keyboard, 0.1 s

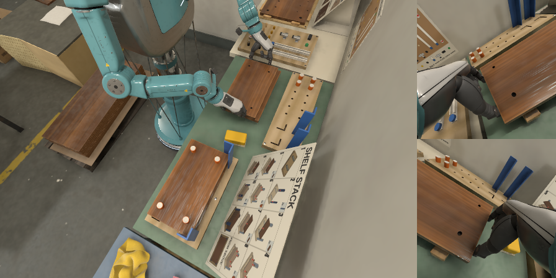R 60 751 505, 10 97 21, 89 1 -45, 50, tips 11 2 125, 13 91 125, 6 43 74. L 197 750 780, -11 97 -21, -90 -1 44, 50, tips 11 -2 124, 13 -91 125, 6 -44 74. Base. Camera 808, -6 89 45, 100 6 0

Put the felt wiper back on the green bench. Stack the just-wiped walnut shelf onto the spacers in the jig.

R> w1 L> d1
